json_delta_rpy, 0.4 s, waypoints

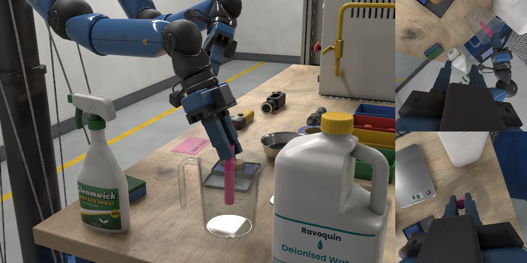R 788 -352 163, 46 -8 -88, -17 -99 0, 18. L 633 -119 246, 12 -76 -64, 62 -45 64, 39. Camera 1124 -1119 490, -44 84 -33, 89 46 -2

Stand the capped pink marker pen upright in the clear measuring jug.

{"right": {"position": {"x": 0.2, "y": 1.1, "z": -47.4}, "rotation": {"roll": 0.0, "pitch": -0.1, "yaw": 0.0}, "grip": 0.00}, "left": {"position": {"x": 0.7, "y": 0.0, "z": -0.3}}}
